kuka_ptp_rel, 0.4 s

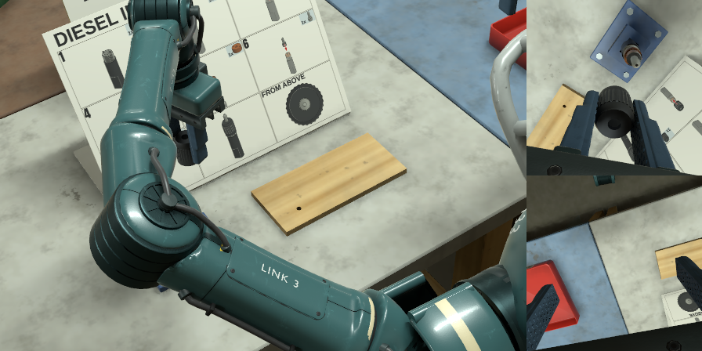R joints 144 31 -91 88 -42 115 -112, 327 -131 367, 0 0 -100, 0 100 0, 110. L joints 139 44 -128 85 -57 93 146, 480 298 198, -1 0 -100, 90 44 -1, 30. Torso joints 257. Base. Camera -317 545 978, 64 -28 -71, -47 -88 -7

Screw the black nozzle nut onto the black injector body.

R: PTP_REL {A1 -0.03, A2 0.00, A3 -0.01, A4 0.05, A5 -0.02, A6 -0.05, A7 0.01}
L: PTP_REL {A1 -1.05, A2 4.12, A3 -0.05, A4 -0.08, A5 -3.50, A6 0.34, A7 9.75}
L: GRIP(24.9)
